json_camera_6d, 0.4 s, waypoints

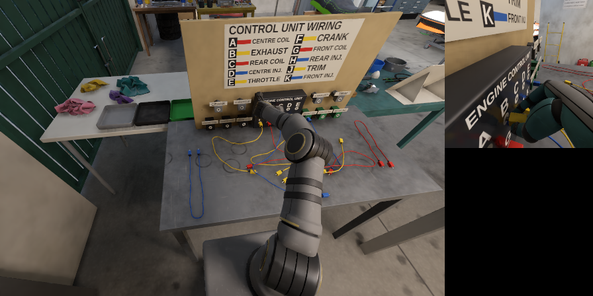R 251 -184 912, -8 -6 99, 99 -9 7, 0, tips 5 32 103, 13 51 106, 6 37 53. Base. Head -8 49. Camera 706, 0 -66 -75
{"arm": {"position": [0.251, -0.184, 0.912], "rotation": [-0.081, -0.994, -0.070, 0.994, -0.086, 0.074], "gripper": 0.000, "thumb": [0.005, 0.032, 0.103], "index": [0.013, 0.051, 0.106], "middle": [0.006, 0.037, 0.053]}, "base": [0.000, 0.000, 0.000], "head": [-0.141, 0.855]}

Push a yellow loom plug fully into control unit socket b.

{"arm": {"position": [0.246, -0.181, 0.911], "rotation": [-0.086, -0.993, -0.076, 0.992, -0.092, 0.081], "gripper": 0.000, "thumb": [0.014, 0.049, 0.096], "index": [0.017, 0.029, 0.096], "middle": [0.006, 0.038, 0.053]}, "base": [0.000, 0.000, 0.000], "head": [-0.142, 0.855]}
